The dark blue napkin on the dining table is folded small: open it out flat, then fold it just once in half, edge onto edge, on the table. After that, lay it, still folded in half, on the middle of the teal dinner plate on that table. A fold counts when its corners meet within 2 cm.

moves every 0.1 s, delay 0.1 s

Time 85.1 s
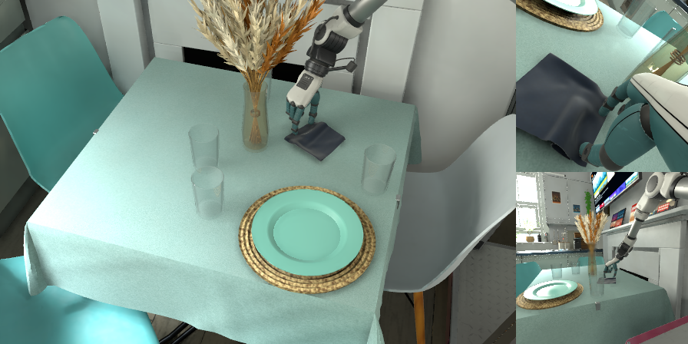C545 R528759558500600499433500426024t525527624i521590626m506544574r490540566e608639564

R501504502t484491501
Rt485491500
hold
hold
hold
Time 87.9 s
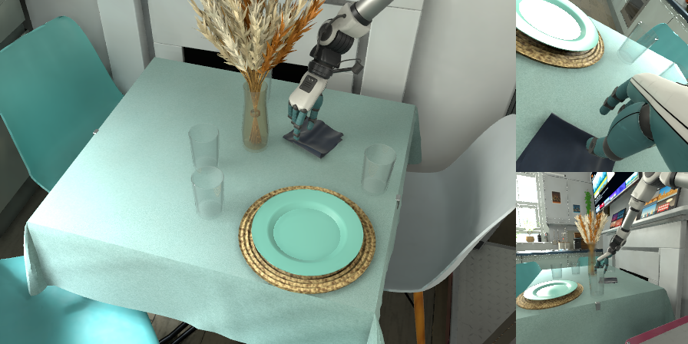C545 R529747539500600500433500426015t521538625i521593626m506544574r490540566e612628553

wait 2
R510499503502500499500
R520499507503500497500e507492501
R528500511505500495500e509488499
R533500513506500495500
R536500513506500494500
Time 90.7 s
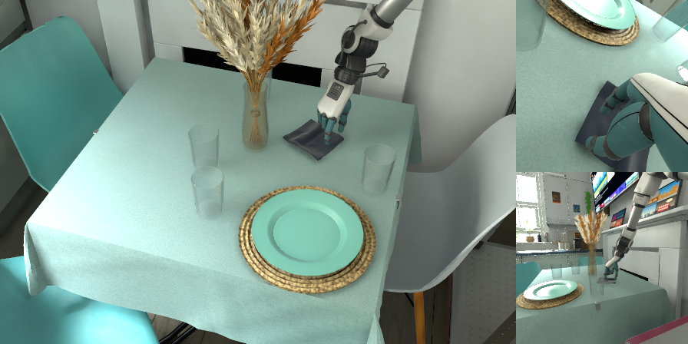C545 R550752544512599512434517427015t521538625i521593626m506544574r490540566e618621548

R483487495498502503500e500501503
R473492493495502505500
R467496491494503506500
R465497489494504506500
R471498492495503505500
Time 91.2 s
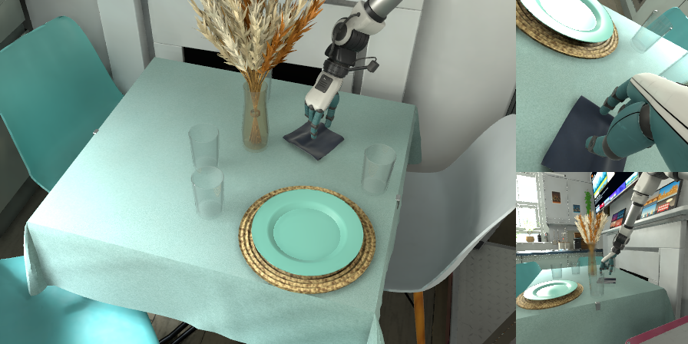C545 R537748540505600505430507429015t521538625i521593626m506544574r490540566e614625550

R478497494496502504500
R488498496497501503500
R497498498
hold
hold
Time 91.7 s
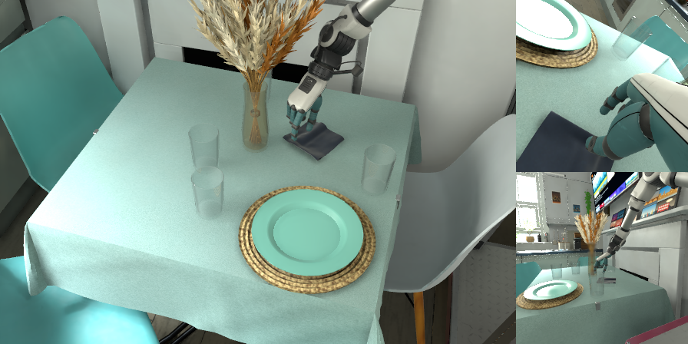C545 R529747538500600500428500431015t521538625i521593626m506544574r490540566e613628552

R501508499500500501500
R501516498499500502500
R501518499498500502500
R500514499
R500511499
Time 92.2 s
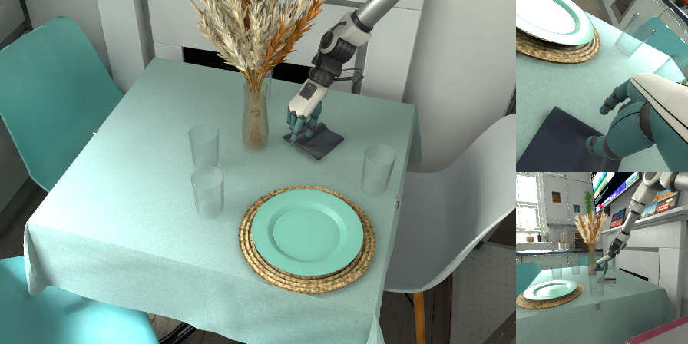C545 R529754538498600498428497431015t521538625i521593626m506544574r490540566e610632557

R501508498
R501508499
R501507500e497507508
Re499505507
R501501499
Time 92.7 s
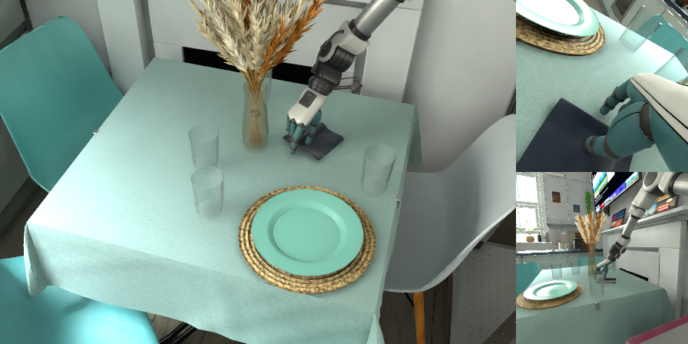C545 R528758538498600498428497431015t522539625i521593626m506544574r490540566e609635559

hold
hold
Ri500493500
Ri501482500
Ri503491502
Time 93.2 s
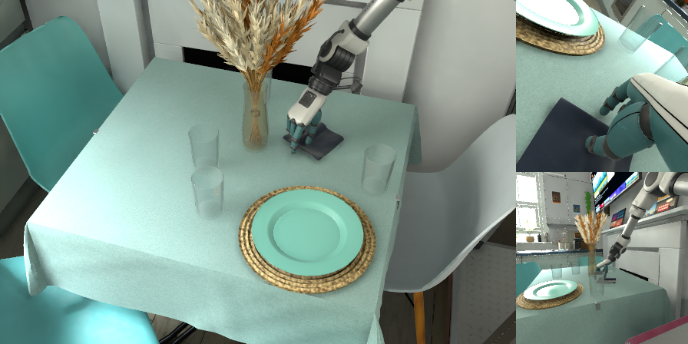C545 R528758538498600498428497431011t521538625i521585626m506544574r490540566e609635559

Ri502483499
Ri500483497
Ri499483497
Ri499486497
Ri499488497
